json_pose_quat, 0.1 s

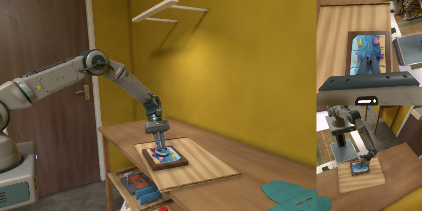R 681 41 63, -6 -48 -87, -99 12 0, 13. Camera 212 -793 423, 48 86 -17, 87 -49 -4
{"arm": {"position": [0.681, 0.041, 0.063], "rotation": [0.187, 0.642, -0.725, 0.166], "gripper": 0.013}}

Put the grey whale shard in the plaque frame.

{"arm": {"position": [0.681, 0.041, 0.059], "gripper": 0.000}}
